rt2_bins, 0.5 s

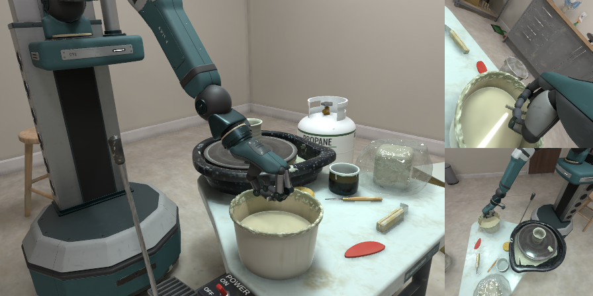R 748 155 49, 10 1 -100, 97 22 10, 0, tips 17 36 106, 20 51 108, 6 44 65. Camera 1176 -269 389, -76 55 -34, 60 80 -6

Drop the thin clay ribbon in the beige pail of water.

0 128 128 132 128 128 128 250 127 122 130 128 134 130 128 128 128
